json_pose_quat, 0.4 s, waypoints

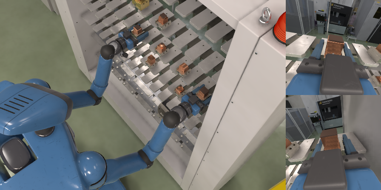R 717 -233 1322, 100 1 -1, 1 -100 0, 59. L 713 252 1321, 100 1 -1, 1 -100 0, 59. Base. Camera 54 -632 2596, 29 39 -87, 78 -62 -2
{"right": {"position": [0.717, -0.233, 1.322], "rotation": [0.002, -0.710, -0.003, -0.704], "gripper": 0.059}, "left": {"position": [0.713, 0.252, 1.321], "rotation": [0.003, -0.709, -0.003, -0.705], "gripper": 0.059}, "base": [0.000, 0.000, 0.000]}

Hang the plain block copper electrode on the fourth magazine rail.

{"right": {"position": [0.657, -0.227, 1.326], "rotation": [-0.001, -0.709, 0.001, -0.705], "gripper": 0.040}, "left": {"position": [0.652, 0.259, 1.325], "rotation": [0.000, -0.708, 0.000, -0.706], "gripper": 0.040}, "base": [-0.001, 0.000, 0.000]}
